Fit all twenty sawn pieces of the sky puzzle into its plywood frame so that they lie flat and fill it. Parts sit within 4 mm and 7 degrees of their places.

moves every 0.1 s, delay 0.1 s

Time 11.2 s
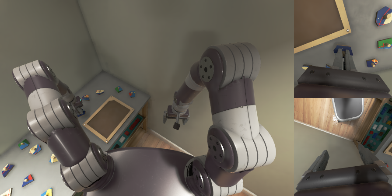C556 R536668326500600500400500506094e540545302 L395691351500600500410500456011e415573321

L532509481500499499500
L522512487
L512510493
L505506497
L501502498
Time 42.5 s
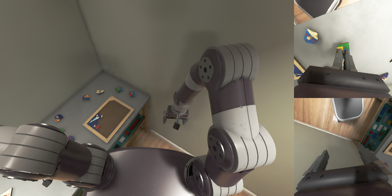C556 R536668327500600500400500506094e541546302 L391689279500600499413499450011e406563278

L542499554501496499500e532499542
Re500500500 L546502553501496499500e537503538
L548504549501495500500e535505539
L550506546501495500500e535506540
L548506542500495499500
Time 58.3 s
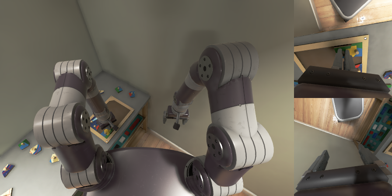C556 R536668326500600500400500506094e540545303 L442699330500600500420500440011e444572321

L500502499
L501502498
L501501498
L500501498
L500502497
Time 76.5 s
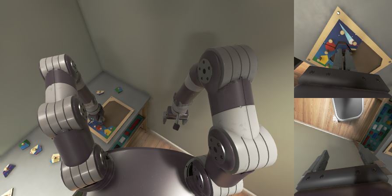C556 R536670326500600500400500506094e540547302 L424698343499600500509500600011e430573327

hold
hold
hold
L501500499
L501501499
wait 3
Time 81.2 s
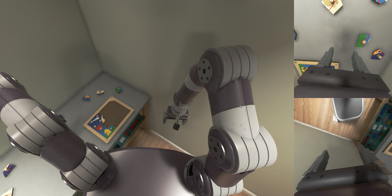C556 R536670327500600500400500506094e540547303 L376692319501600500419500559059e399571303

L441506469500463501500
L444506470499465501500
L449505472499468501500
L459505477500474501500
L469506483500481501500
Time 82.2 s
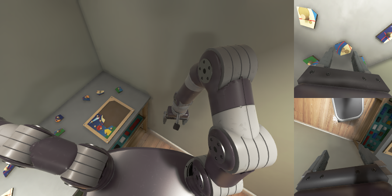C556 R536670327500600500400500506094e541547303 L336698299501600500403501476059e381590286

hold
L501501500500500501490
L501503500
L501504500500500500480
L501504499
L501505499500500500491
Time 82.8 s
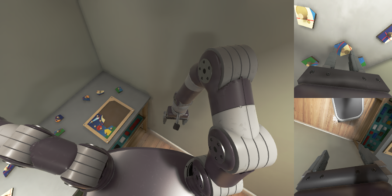C556 R536670327500600500400500506094e541547303 L335700299500600500403500476039e380592286

L501505499
L501504499
L501504499
L501504500
hold
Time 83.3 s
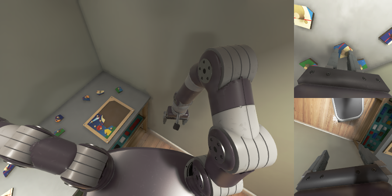C556 R536670327500600500400500506094e541547303 L336703299500600500403500476030e380594286

hold
L501499499501500500470
hold
hold
hold
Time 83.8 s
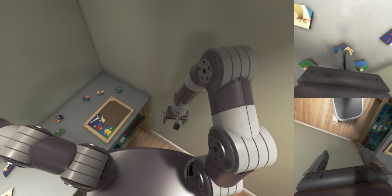C556 R536670327500600500400500506094e541547303 L336704299500600500403501476011e380594286

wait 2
L501495500
L503490501500501500500
L511481504500505500500
L522475508500509500500
L537477514500515500500
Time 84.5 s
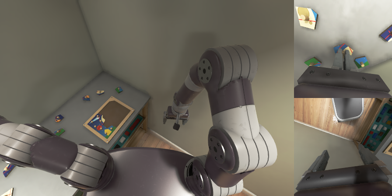C556 R536670327500600500400500506094e541547303 L340697301500600501401500483011e383586287

L549483520500521499500
L558488523499525499500
L564491525499527499500
L566493525500528499500
L566494525500528499500
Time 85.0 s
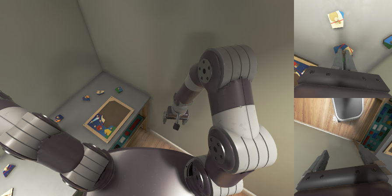C556 R536670327500600500400500506094e541547303 L367691312499600499403499523011e393573296

L567496525500528499500
L566499525500528498500
L566502525500529498500
L566505526501529499500
L566506526501528499500
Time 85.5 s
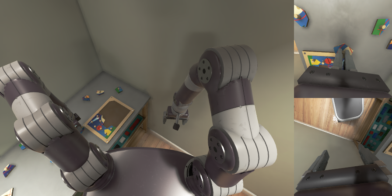C556 R536670327500600500400500506094e540547303 L405691328499600499431500573011e416566314

L565506524500526499500
L558506521500524499500
L549506517501520499500
L535509513501515499500
L523512508500510499500
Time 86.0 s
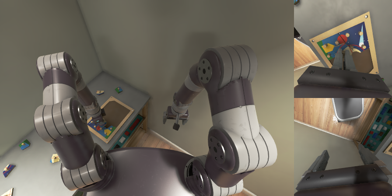C556 R536670326500600500400500506094e540547303 L431695338499600500465500594011e435569325

L513510504500505499500
L506507501
hold
hold
L500499500
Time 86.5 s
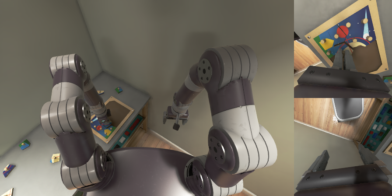C556 R536670326500600500400500506094e540547303 L435699340500600500469501595011e438573328

hold
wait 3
L500501499
hold
hold
hold
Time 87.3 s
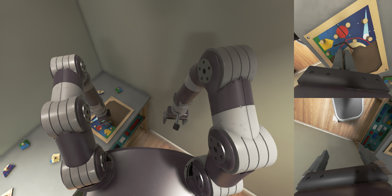C556 R536670326500600500400500506094e540547303 L435699340500600499469501595011e438573328

L501499499500501500500
L501500499
L500502499
L500502499
L500502499
L500502499
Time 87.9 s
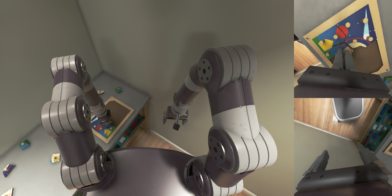C556 R536670326500600500400500506094e540547303 L435700340500600499470501595011e438574328

L500502499
L500502499
L500501498
L500501498
L500502498
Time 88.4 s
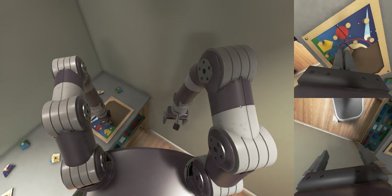C556 R536670326500600500400500506094e540547303 L435702339500600499470501595011e437575329

L500502499
L500502499
L500502499
hold
L501502499
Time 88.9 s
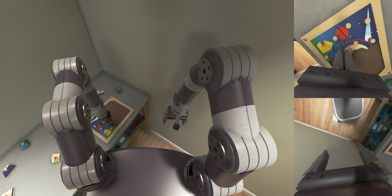C556 R536670326500600500400500506094e540547303 L434703339500600499470501595011e437577329

hold
hold
L500499499500500500514
L500499499500500500510
hold
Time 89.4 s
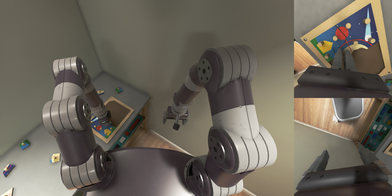C556 R536670327500600500400500506094e540547303 L434703339500600500470501595025e437577330

hold
L501498499
L501496499
L499490498
Re500500501 L496482496500498500500e500485488
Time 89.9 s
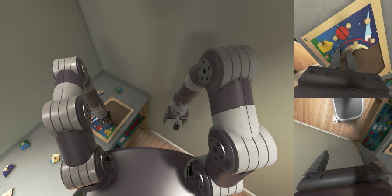C556 R536670326500600500400500506094e540547303 L434702339500600499470501595021e437575328

L488481492500493501505
L476486487501486501500
L463492480501479501509
L451495474500474501500
L444495470500470501512
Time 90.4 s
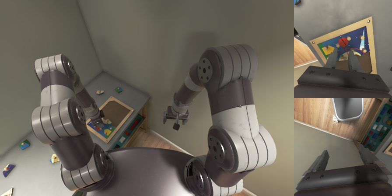C556 R536669326500600500400500506094e540546303 L422695332499600501448499585034e425569319

L441494469501467501500
L440493468501467501512
L440492468501467502500
L440493469501467502500
L439495468501467502500
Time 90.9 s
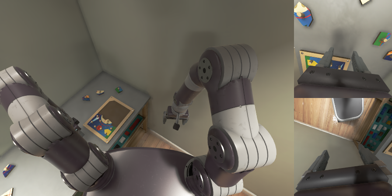C556 R536669327500600500400500506094e540547303 L391692316498600502409497541058e405568301

L439497467501467501500
L438499466501466501500
L439500467502466502500
L440502467502467502500
L441504467502467502500
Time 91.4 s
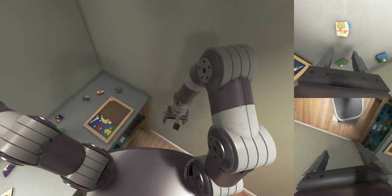C556 R536669327500600500400500506094e541547303 L358692299496600503402496480058e390574285

L441504468502467502500
L440504468502467501500
L440504468502467501500
L444503470502469502500
L449502472502472502500
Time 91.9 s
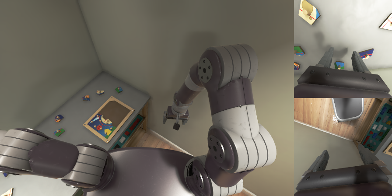C556 R536669327500600500400500506094e541547303 L329694284494600504427498431058e381586275

L458503477502477502500
L469505483502482502500
L480506489501488501500
L490505494501494501500
L496504498
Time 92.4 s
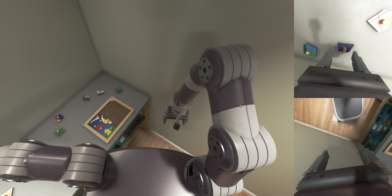C556 R536669327500600500400500506094e541547303 L309697273491600504459500409058e375607268

hold
hold
hold
L501499500500500500490
L501501499
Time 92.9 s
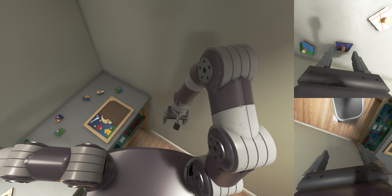C556 R536669327500600500400500506094e541547303 L308698273490599505460500408058e375608268

L501504499500500500480
L502505499
L502505499500500501491
L501504499
L501504499
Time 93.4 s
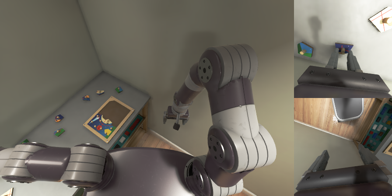C556 R536669327500600500400500506094e541547303 L309701272490599505460500408029e375611268

L501505500
L501505500
hold
L501500499
hold
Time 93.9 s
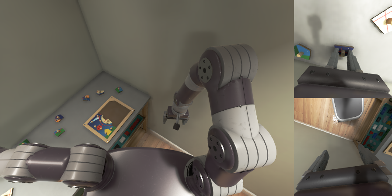C556 R536669327500600500400500506094e541547303 L309703272490599505460500408029e375613267

L501499500500500500471
hold
hold
hold
hold
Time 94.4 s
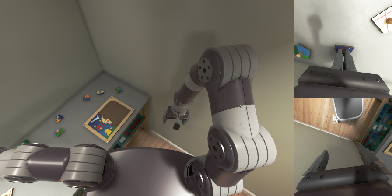C556 R536669327500600500400500506094e541547303 L308703272490599505460500408011e375613268

hold
L502495500
L503490501500501500500
L509481507500507500500
L518476514500514500500
L530478523500524499500
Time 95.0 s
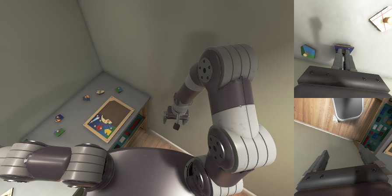C556 R536669327500600500400500506094e541547303 L311698275490599505454500411011e376607268

L541484532500533499500
L549490538500540499500
L554493541500543499500
L556494542500545499500
L555494541500545499500
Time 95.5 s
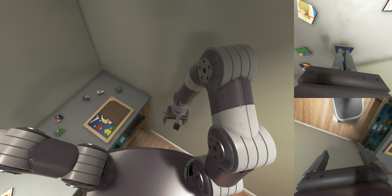C556 R536669327500600500400500506094e541547303 L334692293495599510408499460011e382585277

L555494541500545498500
L555494541500544499500
L555495542500545499500
L555497542500545499500
L554500540500545499500
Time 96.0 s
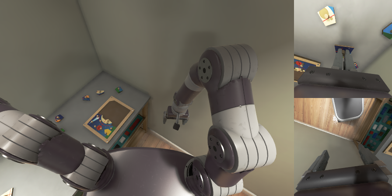C556 R536669327500600500400500506094e541547303 L366689318504600508412500548011e396573295

L554501539501545499500
L554502539501545498500
L553504539500544499500
L553505539500545499500
L554504539501545499500
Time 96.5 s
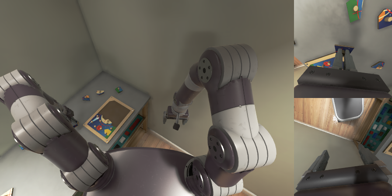C556 R536669327500600500400500506094e540547303 L393691339510600501476501597011e411573313

L552503539501543499500
L551503538501542499500
L546503533500538499500
L539504528500533499500
L529507521501524499500
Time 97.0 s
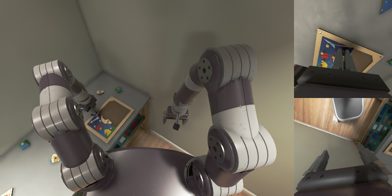C556 R536669326500600500400500506094e540546303 L416693356509599494542502591011e425577324

L519510513501515499500
L509509507501508499500
L504506503
L501503500
hold
